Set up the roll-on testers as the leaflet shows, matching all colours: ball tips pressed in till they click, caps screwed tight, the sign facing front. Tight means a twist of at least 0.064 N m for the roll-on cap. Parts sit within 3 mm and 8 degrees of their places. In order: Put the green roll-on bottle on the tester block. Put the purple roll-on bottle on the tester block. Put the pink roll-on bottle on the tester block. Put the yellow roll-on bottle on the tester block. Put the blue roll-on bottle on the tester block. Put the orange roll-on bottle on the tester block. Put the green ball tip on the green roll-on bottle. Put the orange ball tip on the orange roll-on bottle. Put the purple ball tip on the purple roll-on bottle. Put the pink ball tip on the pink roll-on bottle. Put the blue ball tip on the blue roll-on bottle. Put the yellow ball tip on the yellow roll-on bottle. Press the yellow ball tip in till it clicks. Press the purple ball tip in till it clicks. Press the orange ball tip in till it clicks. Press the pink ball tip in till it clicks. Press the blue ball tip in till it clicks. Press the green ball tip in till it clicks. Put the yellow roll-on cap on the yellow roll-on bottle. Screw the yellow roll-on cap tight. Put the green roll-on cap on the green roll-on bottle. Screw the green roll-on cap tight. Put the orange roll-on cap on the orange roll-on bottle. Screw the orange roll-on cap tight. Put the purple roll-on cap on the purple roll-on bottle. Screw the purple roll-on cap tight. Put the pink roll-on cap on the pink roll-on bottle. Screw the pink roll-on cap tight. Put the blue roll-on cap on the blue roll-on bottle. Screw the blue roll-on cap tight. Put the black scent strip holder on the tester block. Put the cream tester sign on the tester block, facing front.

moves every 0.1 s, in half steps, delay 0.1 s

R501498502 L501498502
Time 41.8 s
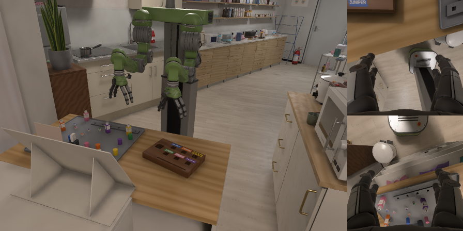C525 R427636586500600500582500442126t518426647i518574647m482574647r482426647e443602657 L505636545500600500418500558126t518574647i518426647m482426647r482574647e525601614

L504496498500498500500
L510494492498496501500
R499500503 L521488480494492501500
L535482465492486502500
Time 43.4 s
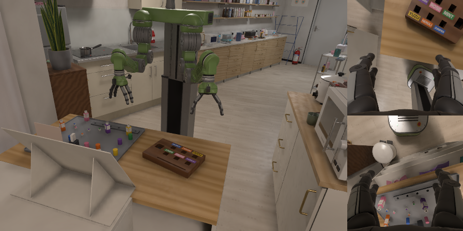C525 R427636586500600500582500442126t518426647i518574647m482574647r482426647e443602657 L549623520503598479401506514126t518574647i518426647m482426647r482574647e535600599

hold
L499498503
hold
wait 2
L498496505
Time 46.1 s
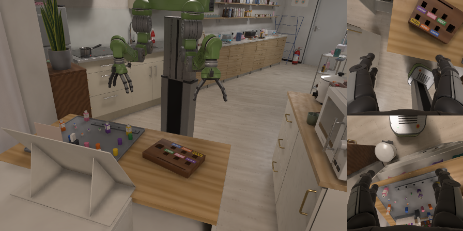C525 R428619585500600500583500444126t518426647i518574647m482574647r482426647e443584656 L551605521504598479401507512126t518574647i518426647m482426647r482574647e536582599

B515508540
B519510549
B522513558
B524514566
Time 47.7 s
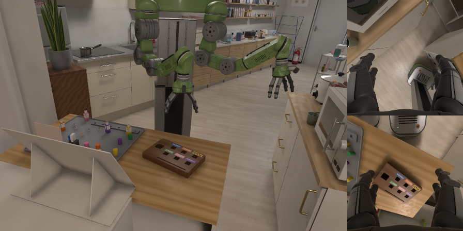C525 R518619515500600500599500515126t518426647i518574647m482574647r482426647e480584578 L652605551517598487419506442126t518574647i518426647m482426647r482574647e587582599

B505503515
L494496505
hold
hold
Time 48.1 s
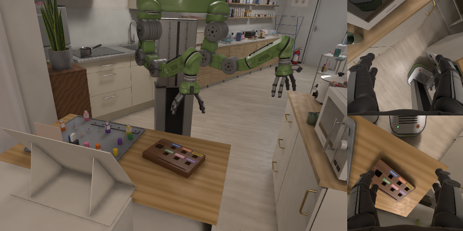C525 R524619514500600500598500518126t518426647i518574647m482574647r482426647e484584574 L656605555517598488421506439126t518574647i518426647m482426647r482574647e590582601

hold
hold
hold
hold
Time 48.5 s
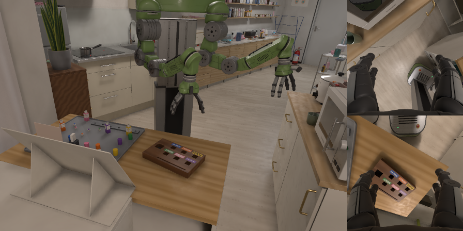C525 R523619514500600500598500518126t518426647i518574647m482574647r482426647e484584574 L656605555517598488421506439126t518574647i518426647m482426647r482574647e590582600

hold
hold
E495502
E475509
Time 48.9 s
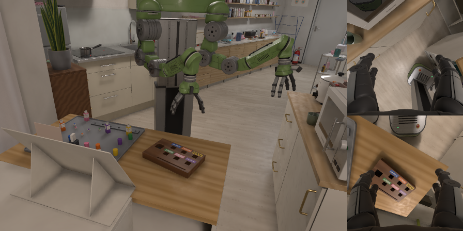C525 R524619514500600500598500518126t518426647i518574647m482574647r482426647e484584574 L656605555517598488421506439126t518574647i518426647m482426647r482574647e590582600

E443520
E410531
E386539
E377542
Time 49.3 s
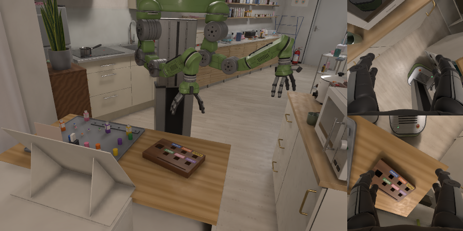C525 R524619513500600500598500518126t518426647i518574647m482574647r482426647e484584574 L656605555517598488421506439126t518574647i518426647m482426647r482574647e590582600

E385540
E409531
E444519
hold
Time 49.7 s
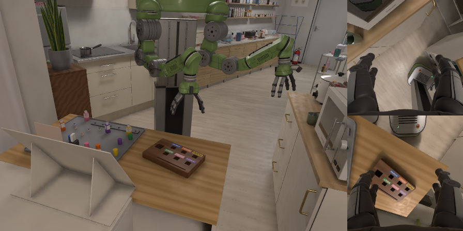C525 R523619514500600500598500518126t518426647i518574647m482574647r482426647e484584574 L656605555517598488421506439126t518574647i518426647m482426647r482574647e590582600

hold
hold
hold
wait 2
R486500496t500503500i500498500m500498500r500502500
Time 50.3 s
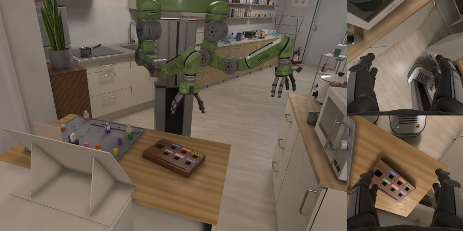C525 R524619514500600500598500518126t518426647i518574647m482574647r482426647e484584574 L656605555517598488421506439126t518574647i518426647m482426647r482574647e590582600

R471504488t500508500i500492500m500492500r500508500
R450508479497502499500t500512500i500488500m500488500r500512500
R429510470496502500500t500510500i500489500m500489500r500511500
R407514459495502498500t500508500i500489500m500489500r500511500e471510497
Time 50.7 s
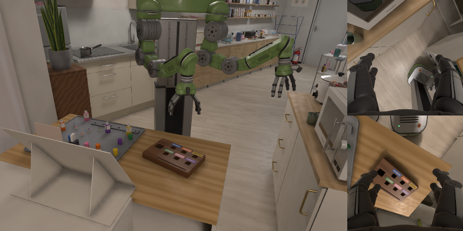C525 R518620511500600499598500518115t518434647i518566647m482566647r482434647e482585574 L656605555517598488421506439126t518574647i518426647m482426647r482574647e590582600

R394516450493502499500t500505500i500489500m500489500r500511500e468508495
R386518448493502499500t500505500i500489500m500489500r500511500
R386518448494504501500t500506500i500489500m500489500r500511500
R385516446494504501500t500507500i500489500m500489500r500511500
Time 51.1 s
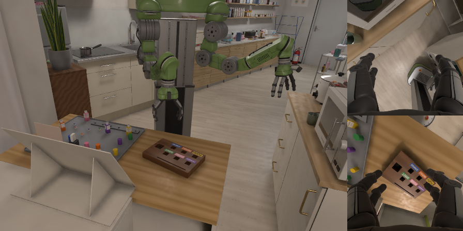C525 R496623500501600495599499516092t518443647i518552647m482552647r482448647e476587573 L656605555517598488421506439126t518574647i518426647m482426647r482574647e590582600

R385516446491502500500t500508500i500489500m500489500r500511500
R385518446491502500500t500508500i500489500m500489500r500511500
R386516448492504502500t500509500i500488500m500488500r500512500
R386516448492504502500t500509500i500488500m500488500r500512500
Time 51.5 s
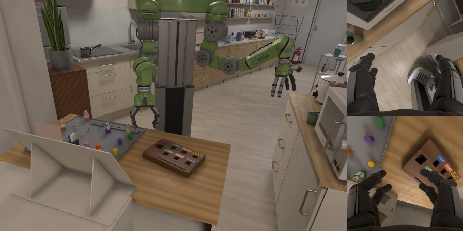C525 R471627488502600491599499514070t518453647i518539647m482539647r482461647e469590567 L656605555517598488421506439126t518574647i518426647m482426647r482574647e590582600

R385518446493502499500t500509500i500494500m500494500r500506500
R385516446493502499500t500511499i500494499m500494499r500506499
R390516448491504500500t500512499
R406518455t500503499i500493498m500493498r500507498
